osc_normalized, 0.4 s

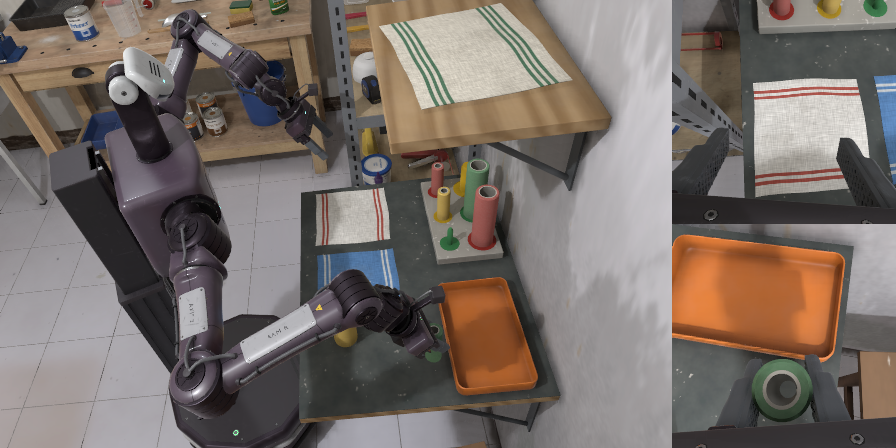R 439 -539 158, 56 -6 -83, -12 -99 0, 32. L 463 83 224, 49 -28 -83, -50 -87 0, 85. Base. Camera 125 -1017 1114, 20 66 -72, 91 -40 -12

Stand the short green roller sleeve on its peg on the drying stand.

[0.333, 0.360, 0.123, 0.000, -0.003, 0.091, 0.52, 0.002, 0.000, -0.001, 0.000, 0.000, 0.000, -0.55, 0.000, 0.000, 0.000]
